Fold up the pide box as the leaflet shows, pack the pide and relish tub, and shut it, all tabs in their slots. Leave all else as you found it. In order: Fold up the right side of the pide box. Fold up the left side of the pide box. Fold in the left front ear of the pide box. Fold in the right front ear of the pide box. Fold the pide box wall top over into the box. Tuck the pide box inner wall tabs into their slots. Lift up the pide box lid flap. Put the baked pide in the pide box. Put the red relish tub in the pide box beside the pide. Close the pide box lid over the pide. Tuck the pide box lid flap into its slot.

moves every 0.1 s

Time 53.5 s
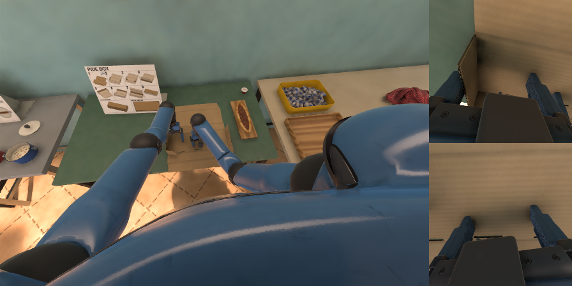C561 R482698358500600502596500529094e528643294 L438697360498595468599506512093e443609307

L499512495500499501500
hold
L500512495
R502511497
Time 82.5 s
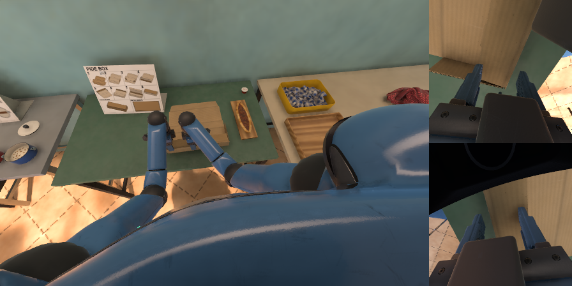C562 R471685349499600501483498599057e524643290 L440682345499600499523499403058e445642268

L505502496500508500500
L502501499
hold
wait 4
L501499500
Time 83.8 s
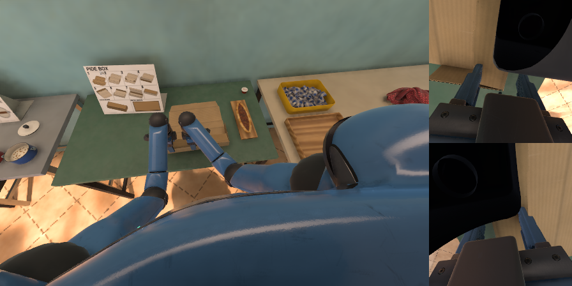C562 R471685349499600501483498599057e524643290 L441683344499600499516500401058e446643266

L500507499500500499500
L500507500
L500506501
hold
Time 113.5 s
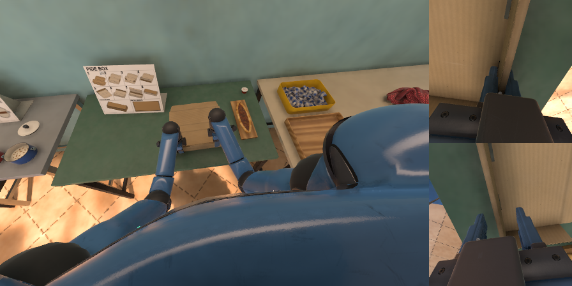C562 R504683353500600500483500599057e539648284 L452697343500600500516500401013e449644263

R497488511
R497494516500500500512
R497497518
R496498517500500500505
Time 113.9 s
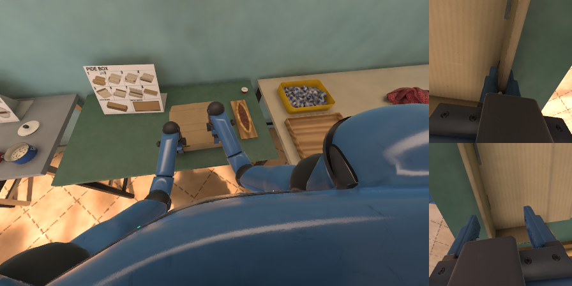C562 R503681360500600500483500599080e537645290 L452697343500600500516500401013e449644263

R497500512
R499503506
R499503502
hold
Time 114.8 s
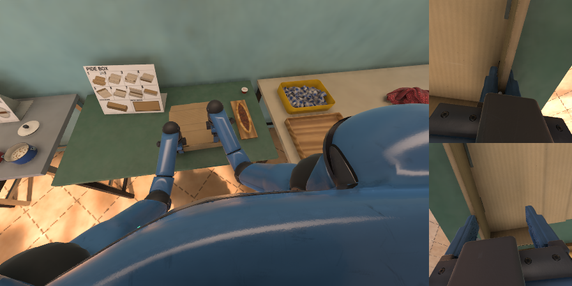C562 R502682363500600500483500599080e535644293 L452697343500600500517500401013e449644263

R500501500
R500501499
hold
R500500500
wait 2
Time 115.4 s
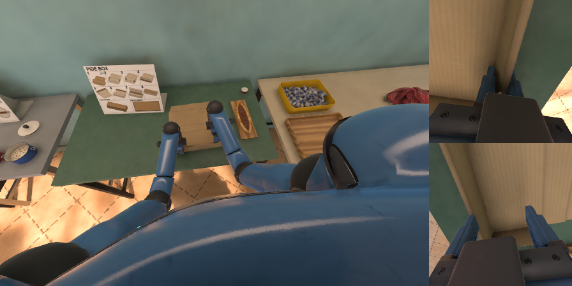C562 R502683363500600500483500599080e535644293 L452697343500600500517500401019e449644263

hold
hold
L500500499
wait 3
R501501500
R501502500
R501502500
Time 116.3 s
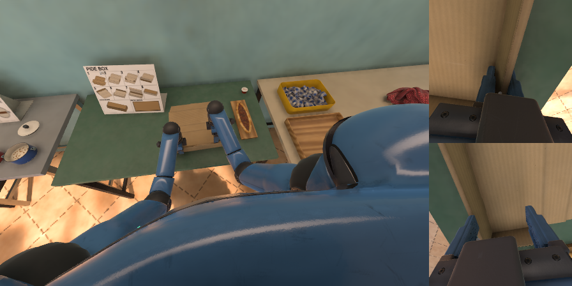C562 R503683363500600500483500599080e536644292 L452697343499600500517500401019e449644263

R500502500
R500502499
R500503499
R500504499
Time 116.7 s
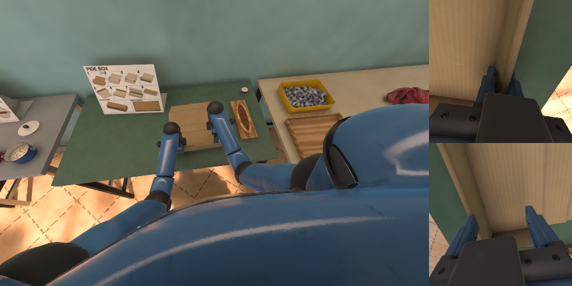C562 R503684363500600500483500599079e536645293 L452697343499600500517500401020e449644263

R500505500
R500505500500500500500
R500506500500500500500
R500506500
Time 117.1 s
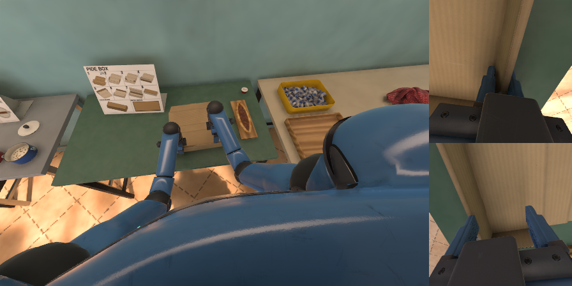C562 R503684363500600499483501599080e535644293 L452697343499600500517500401019e449644263

R500507500
R500508500
R500509500
hold
R500510499
R500511499
hold
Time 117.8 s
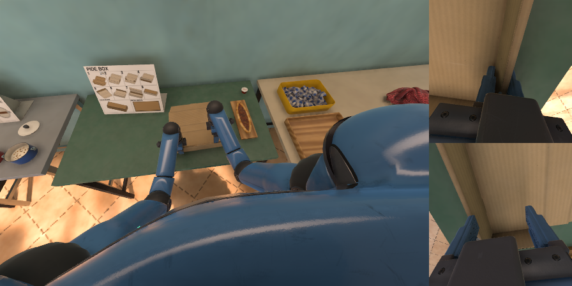C562 R503685364501600498483502598079e535644294 L452697343499600500517501401019e449644263

R500512500
hold
hold
R500508499 L500499501
R501504498 L500498501
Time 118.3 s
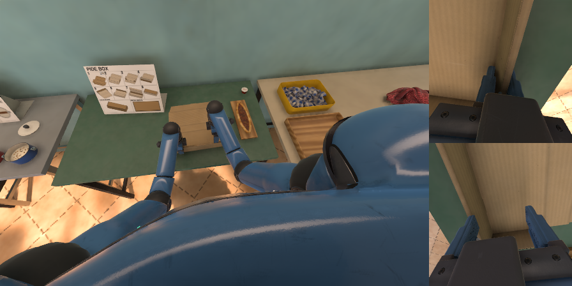C562 R503685364501600498483502598079e535644294 L452697343499600500517500401020e449644263

R501500499
R501497499 L500498501500500500490
R501496499 L500498500500500500490
R500497499 L500499499499500500490
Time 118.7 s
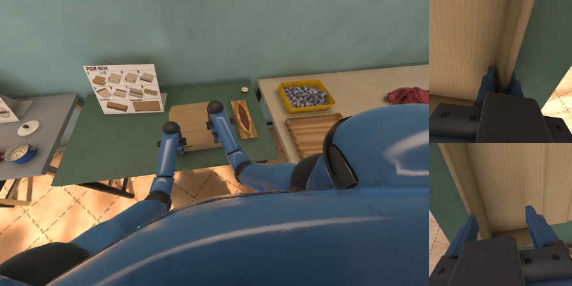C562 R503683363500600499483501599080e536644293 L452696343499600500517501401019e449644263

hold
R499499500 L500500500
L500501500500500499493
L500501500500500500493
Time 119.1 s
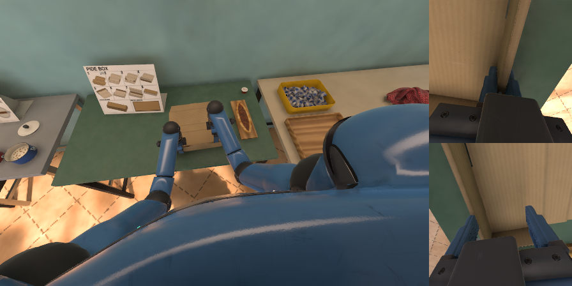C562 R503683363500600500483500599080e535644293 L452696343500600501517501401014e449644263

L500500500499500500493
hold
hold
hold
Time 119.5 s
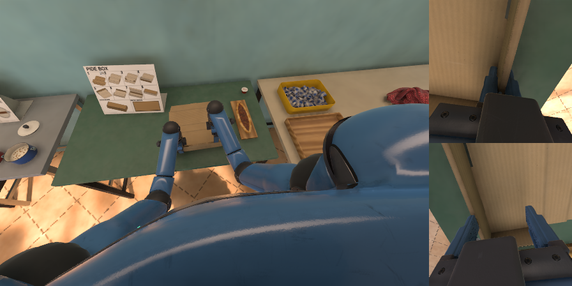C562 R503683363500600500483500599080e536644293 L452696343499600500517500401013e449644263

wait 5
R500501500 L500501499499500499500
R500502500 L500502498497500499500
R500503500 L500503498496500499500
R500503500 L500503498495500499500
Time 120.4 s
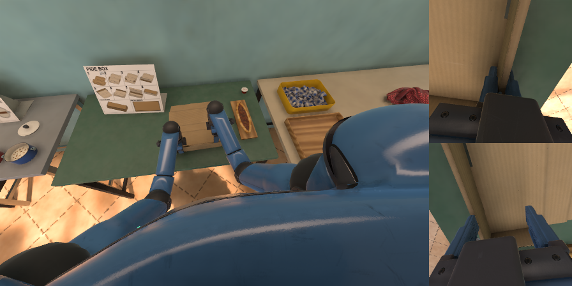C562 R503684363500600500483500599080e536644293 L452697343500600499517499401014e449644264

R500503500 L500502498494500499500
R500503501 L501502498494500499500
L500503498494500499500
R500503500 L500503498494500499500
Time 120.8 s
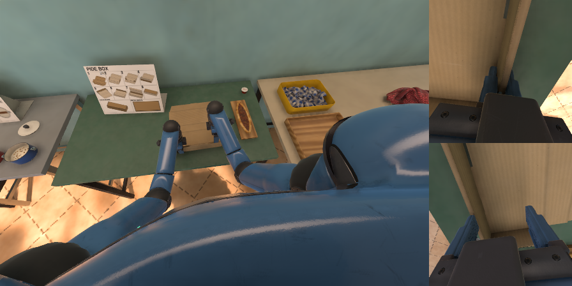C562 R503684363500600500483500599080e535644293 L452697343500600495517495402014e449643266

hold
hold
L500503498495500499500
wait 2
R500501501 L500502499495500499515
R499500501 L500501500496500499505
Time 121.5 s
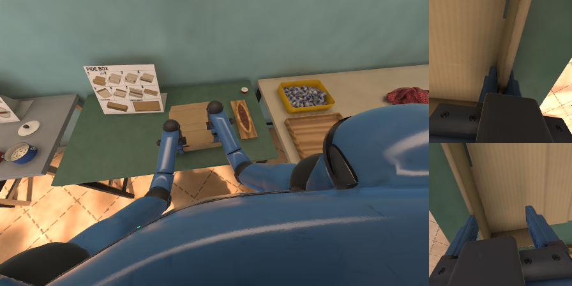C562 R503684363500600500483500599080e535644293 L452697343500600495517495402014e449643266

R499499501
R499499500 L500501500496500499493
R500499500 L500502500496500499493
L500502500497500499493
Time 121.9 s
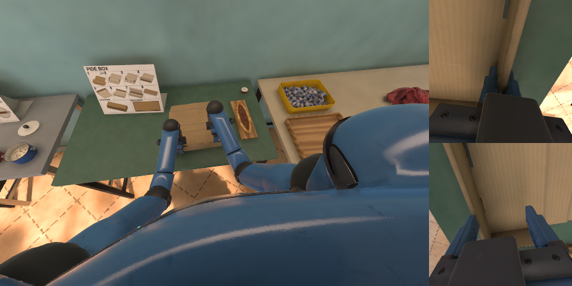C562 R502683363500600500483500599080e535644293 L452696343501600493517493402014e449642267

hold
hold
hold
hold
hold
hold
L500503500
hold
L500503499
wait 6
R499500501
hold
hold
hold
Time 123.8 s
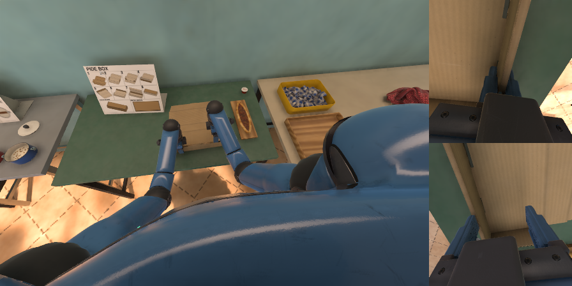C562 R502683363500600500483500599080e535644293 L452697343501600494517494402014e449642267

R500501502 L500503499497500499506
R499501503
R499501502
R500502501
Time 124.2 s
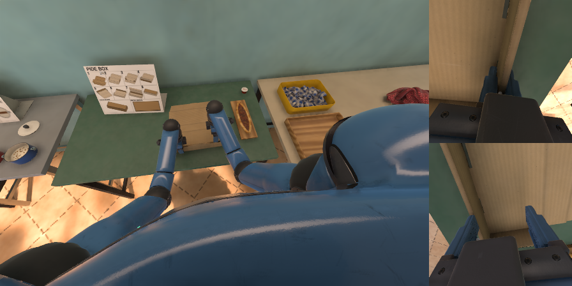C562 R502684364500600500483500599080e535644294 L452697343501600493517493402014e449642267

R501502501
R501502501 L500504500
R501504501
R500505501
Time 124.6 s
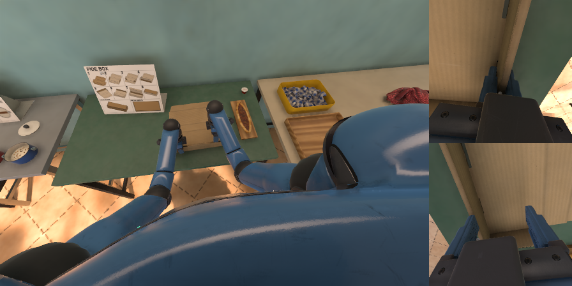C562 R502684364500600500483500599080e535644294 L452697343501600492517492402015e449642268

R500506500 L500505500
R500506500
R500507500
R501508500
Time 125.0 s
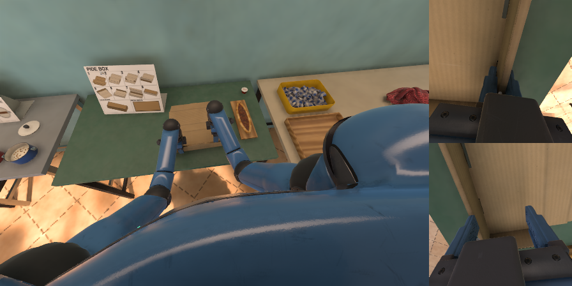C562 R502684364500600499483501599079e535644294 L452697343501600492517492402015e449642268

R501509500
R500509501 L499505500
R500510501
R500511501 L500505500
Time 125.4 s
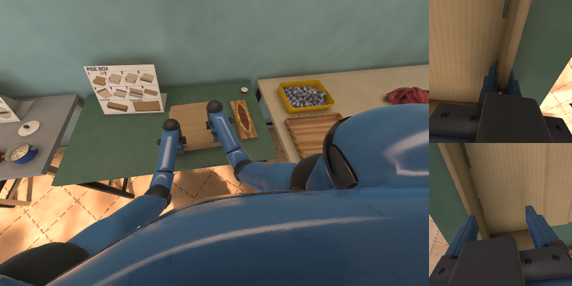C562 R502685365500600499483501599080e535644295 L452697343501600493517492402015e448642268

hold
R501512500 L500506499
R500513500
hold
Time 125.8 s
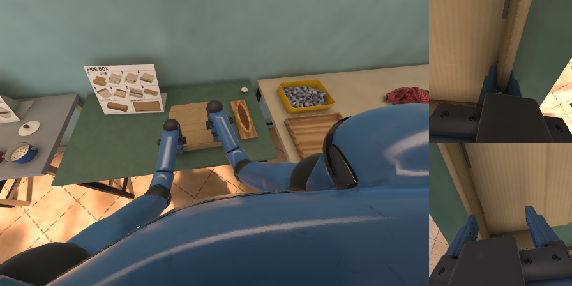C562 R502685365501600498483502599079e535644296 L452697343501600493517493402015e449642268

hold
hold
L499504499498500500515
L499501498
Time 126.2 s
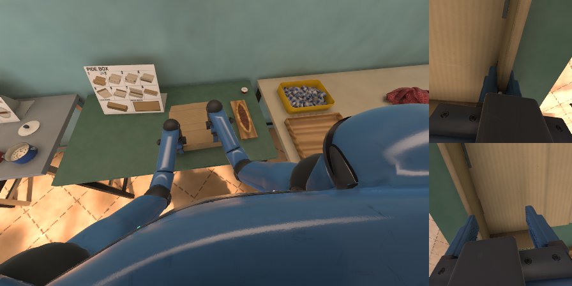C562 R502685365501600498483503599080e535644296 L452697343501600493517493402015e449642268

R500509500 L499500499499500500500
R501505500 L499498500501500500500
R501500500 L500492501503500500500
R501495500 L501486500503500501500
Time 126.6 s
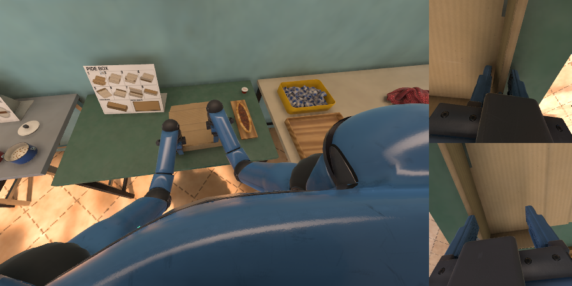C562 R503684364501600498483502599080e535644294 L452694342501600495517495402030e449643265

R500491500 L502479501504500501500
R500486499 L501472502505500501500
R500484500 L499469503506500501500
R500484500501500500500 L498469505507500501500
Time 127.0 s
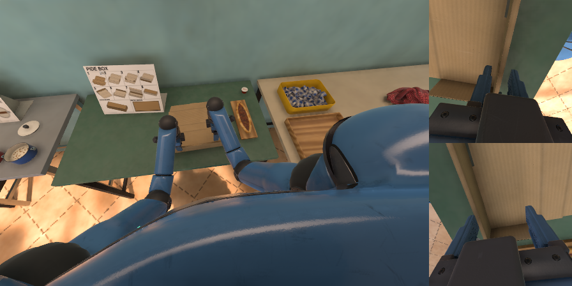C562 R502678364500600500483500599080e535644294 L452682343499600504517504402030e449644264

R500487500505500501500 L498472506508500501500
R500491500508500501500 L499477505508500501500
R500495500506500501500 L500487502505500501500
hold
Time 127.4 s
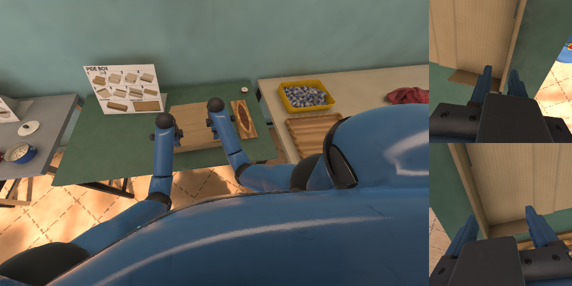C562 R502674364499600509483491598080e536645292 L451674345497599513517514402030e449644263

R500500500
hold
hold
hold
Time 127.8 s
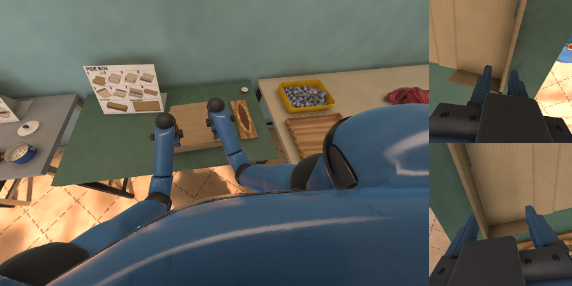C562 R502675363499600508483491598080e536645291 L451674345497599513517513402030e449644262

B501500500
B505498498
B510496496
B514495495
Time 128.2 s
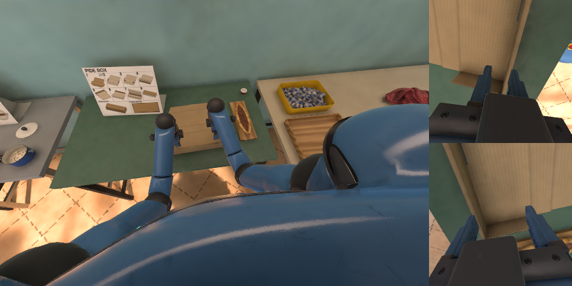C562 R502674364499600509483491598080e536645292 L451674345498599514517514402030e449644263

B519493493
B524491491
B527491490
B529490489
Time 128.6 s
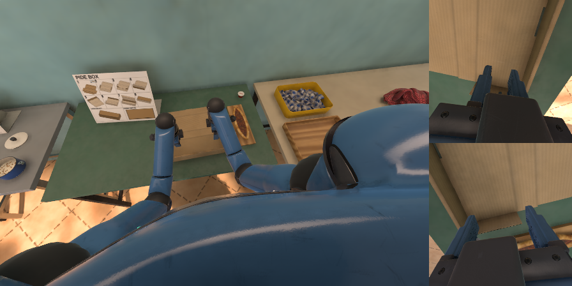C562 R502675364499600509483491598080e535645290 L451674345497599513517513402030e449644260

B532488488
B534487488
B534488487
B534487487
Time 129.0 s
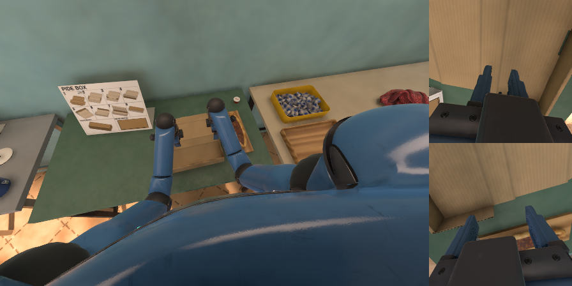C562 R502675363499600508483491598080e535645289 L451674345497599513517513402030e449644260

B534487487
B533488488
B531489488
B528490489
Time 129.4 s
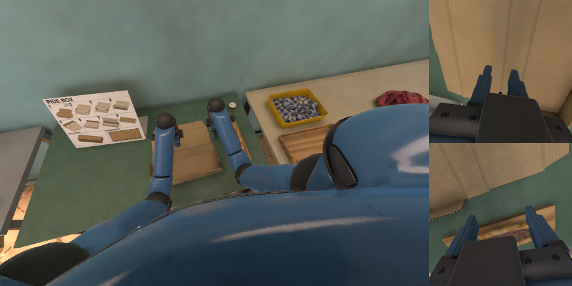C562 R502675363499600508483492598080e535645289 L451674345498599513517513402030e449644260

B525491491
B520493493
B516494494
B512496495
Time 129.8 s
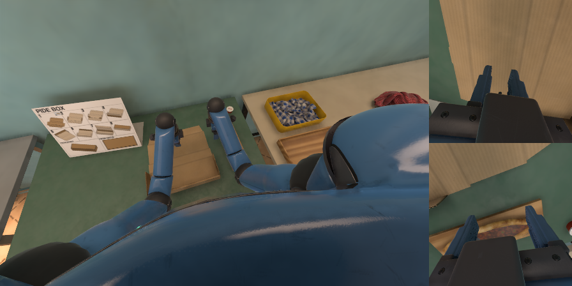C562 R502675363499600508483492598080e536645290 L451674345497599513517513402030e449644261

B507497497
L500499499
hold
hold
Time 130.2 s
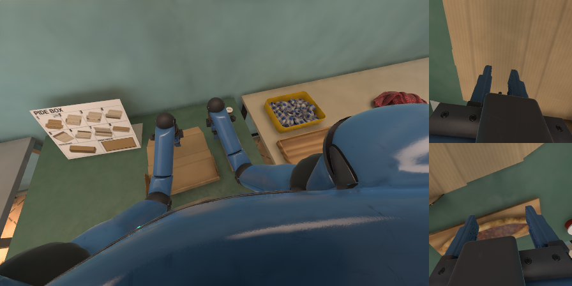C562 R502675364499600508483491598080e536645291 L451674345497599513517513402030e449644263

hold
hold
hold
R490503506499499500500 L502504502501500495470
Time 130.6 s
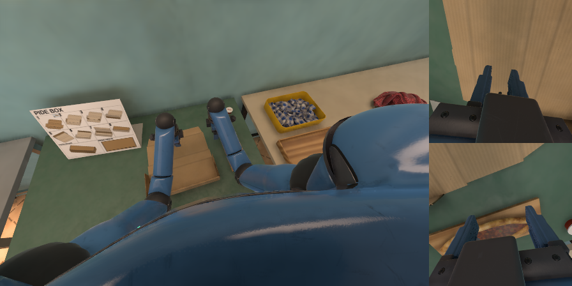C562 R502675364499600508483492598080e536645291 L452674345499599513517514402030e449644262

R480506511498497500500 L503508504502499491500
R476508512497497499500 L503509504503499490500
R475509512498497499500 L504509505503499489500
R476508512498496499500 L504509505503499489500
